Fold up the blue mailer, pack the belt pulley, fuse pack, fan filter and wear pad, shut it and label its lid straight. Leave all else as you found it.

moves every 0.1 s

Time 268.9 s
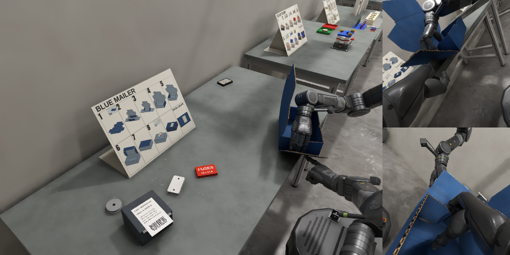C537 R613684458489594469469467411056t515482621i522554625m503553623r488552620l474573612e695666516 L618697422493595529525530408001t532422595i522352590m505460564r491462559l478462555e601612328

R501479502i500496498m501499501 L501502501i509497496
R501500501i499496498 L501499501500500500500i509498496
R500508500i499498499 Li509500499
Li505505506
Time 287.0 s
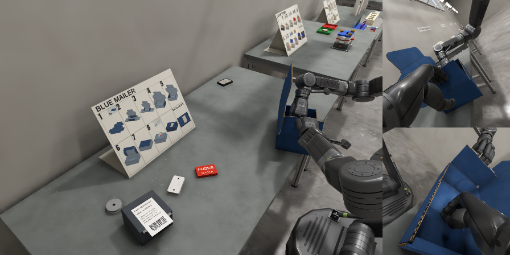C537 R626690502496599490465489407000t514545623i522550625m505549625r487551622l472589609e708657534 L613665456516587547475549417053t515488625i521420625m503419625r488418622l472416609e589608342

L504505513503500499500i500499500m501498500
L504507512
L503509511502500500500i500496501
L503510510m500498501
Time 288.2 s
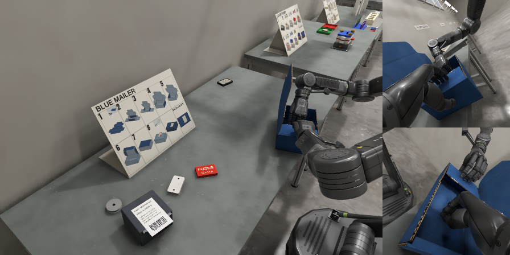C537 R626690502496599490465489407000t514545623i522550625m505549625r487551622l472589609e708657534 L616675465515588546474548416054t515488625i521418626m504418625r488418622l472416609e582611356

hold
hold
Lm499501501
hold
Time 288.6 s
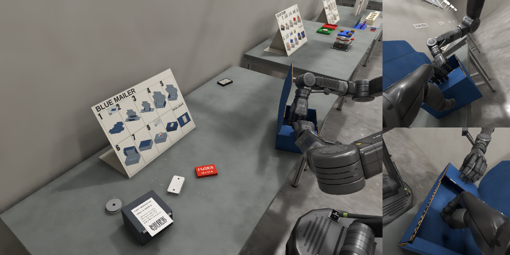C537 R626690502496599490465489407000t514545623i522550625m505549625r487551622l472589609e708657534 L615675464515588544474547416055t515488625i521418626m504418625r488418622l472416609e581610357

hold
Lm500502500
hold
hold
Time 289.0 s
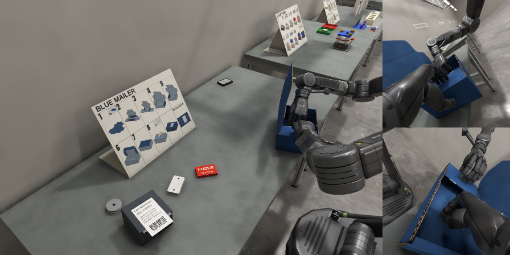C537 R626690502496599490465489407000t514545623i522550625m505549625r487551622l472589609e708657534 L615675464515588544474547416055t515488625i521418626m504418626r488418622l472416609e581610357

hold
L500500501500501500500t500496500i500504500m500501500r500504500l500503500
L499501502499503500500i500502500m500502500r500506500l500506500
L499501503498505500500t500493499i499503499m500502499l500505500
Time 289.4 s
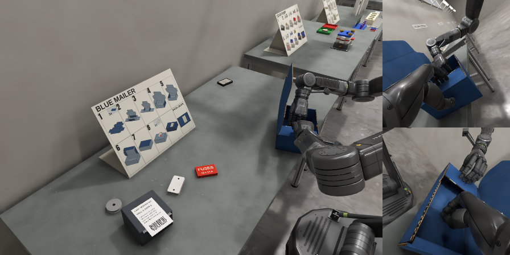C537 R626690502496599490465489407000t514545623i522550625m505549625r487551622l472589609e708657534 L615675465515588544472547416051t515485625i521420626m504418625r488421622l472419609e581611357

L499501504498507501500
L499501503498507501500i500502500
L499502502497507501500e497499508
L500503503495504501500t500496500i500504500m500503500r500503500l500503500e493488515
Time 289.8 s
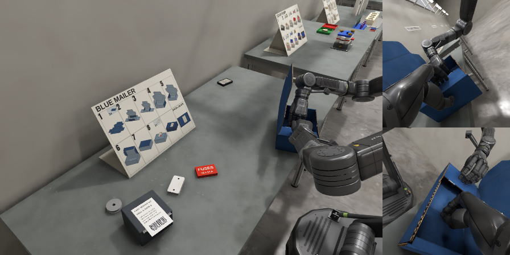C537 R626690502496599490465489407000t514545623i522550625m505549625r487551622l472589609e708657534 L615676466518590539463543418045t515481624i521421625m504420624r488424622l472422609e581612358

L501504503493502502500t500496500m500504500
L501505502493500503500t500495500i500504500r500503500l500503500
L501505501493499503500
L501506500493498503500
